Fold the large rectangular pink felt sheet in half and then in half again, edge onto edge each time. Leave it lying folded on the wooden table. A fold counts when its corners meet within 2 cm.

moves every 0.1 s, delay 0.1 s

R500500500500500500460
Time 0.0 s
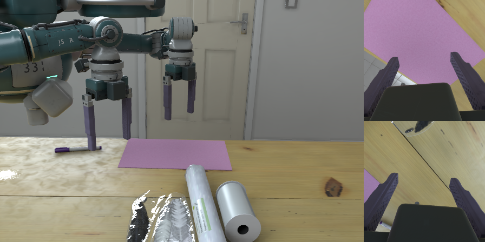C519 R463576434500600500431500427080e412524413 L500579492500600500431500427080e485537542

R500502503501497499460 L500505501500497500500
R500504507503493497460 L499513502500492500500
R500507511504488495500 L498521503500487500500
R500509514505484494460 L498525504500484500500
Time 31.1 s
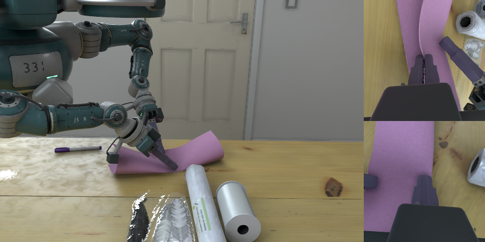C519 R499608470562572532539506408000e412557426 L488606485535564432524424440002e462531569

R483479492496500508500e503482486
R472484488493500513500e501480484
R465492486491500516500
R463497486491500517500
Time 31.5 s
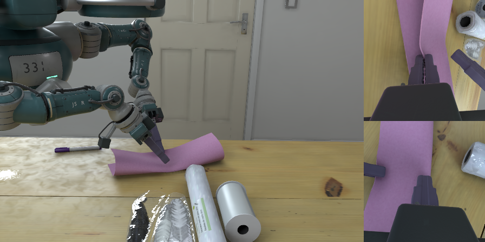C519 R491601467553580526539504408000e413551421 L488606485534564432524424440002e462531569

R463501485491500518500
R464503485491500518500
R467505486491500516500
R470507488492500514500
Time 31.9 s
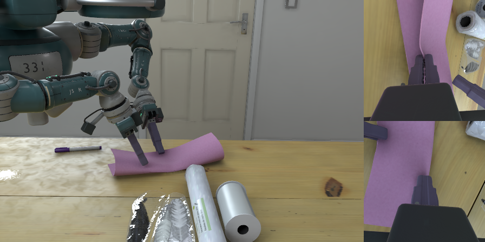C519 R478601462534593516538502407000e413546418 L488606485535564432524424440002e462531569

R475512490494500512500
R481516492496500509500
R489518495497500506500
R494517498
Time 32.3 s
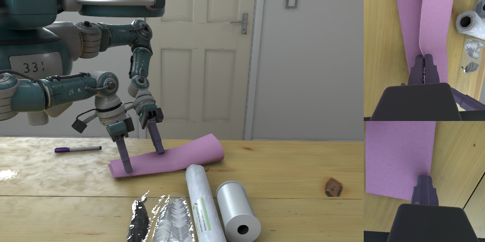C519 R469606458521597509537500407000e413546418 L488606485535564432524424440002e462531569

R498512500
hold
hold
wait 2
L499500500500500500514
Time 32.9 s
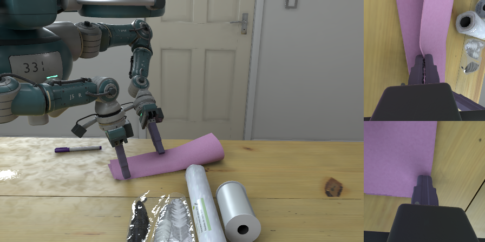C519 R468609458519598508538500407000e413547418 L488606485535564432524424440002e462531569

hold
hold
hold
hold
L500500501
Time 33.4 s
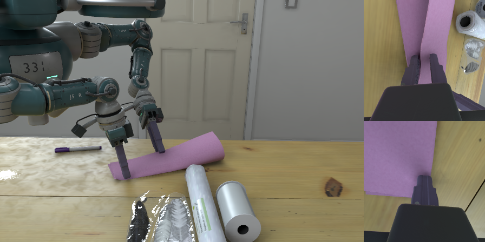C519 R468609458519598508538500407000e413547418 L488606485535564432524424440016e462531568

hold
hold
L497499505
L493497513e481498512
L495491521500501500500e470491515
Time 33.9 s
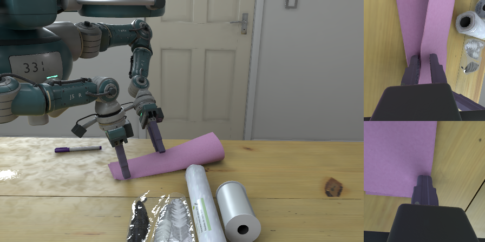C519 R468609458519598508538500407000e413547418 L488605486535564432524424440016e462531569

L504482525500505500500
L513477523500509500500
L517476516500512500500
L515481507500512500500
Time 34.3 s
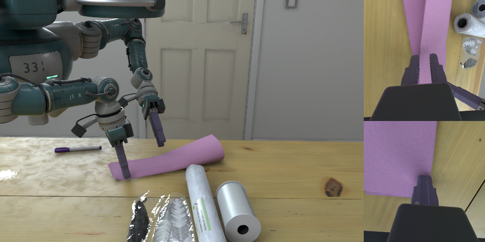C519 R468609458519598508537500407000e413547418 L489600494531564430520424439016e452524573

L513485503500511500500
L509490501499507500500
hold
L501499500500501500500
